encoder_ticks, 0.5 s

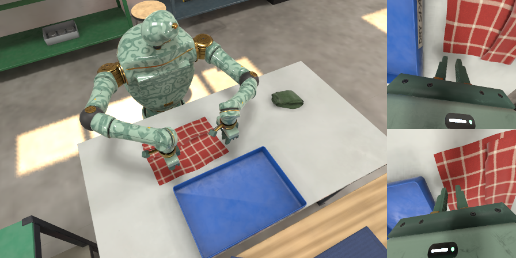R joints 123 27 -103 82 -109 104 -71, 607 -143 81, 0 0 -100, -100 -3 0, 20. L joints 98 24 -66 85 133 -141 22, 598 130 81, 1 1 -100, -100 -1 -1, 20. Torso joints 162. Base. Camera 1066 -213 992, -53 21 -82, 42 91 -4
3442,2352,873,2983,813,3226,1244,20,3164,2318,1303,3012,3556,446,2302,20,162,0,0,2048

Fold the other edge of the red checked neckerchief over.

3369,2381,848,2939,801,3163,1196,44,3078,2233,1323,2927,3411,498,2237,44,162,0,0,2048
